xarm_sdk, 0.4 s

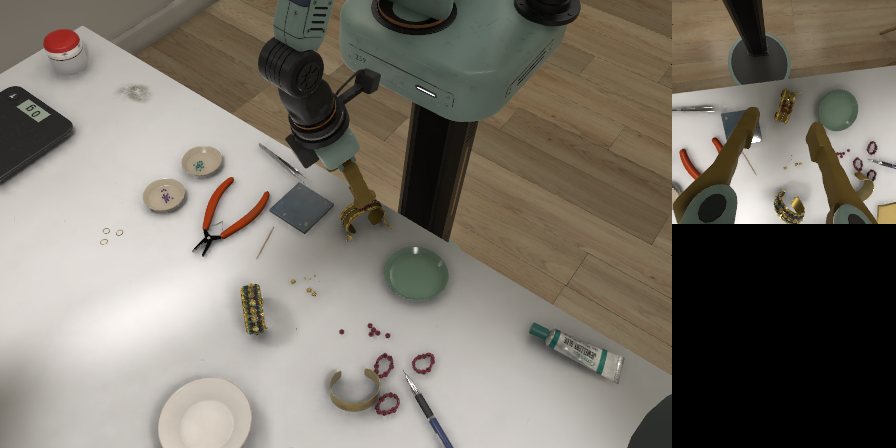R 272 53 874, -29 14 -95, 38 93 2, 60. Camera 735 391 1525, -48 -37 -80, -62 79 1
arm.set_servo_cartesian([272.2, 52.7, 874.3, 178.7, -18.9, 158.3])
arm.set_gripper_position(510)

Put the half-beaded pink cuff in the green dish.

arm.set_servo_cartesian([268.5, 59.4, 857.1, 179.9, -20.1, 155.9])
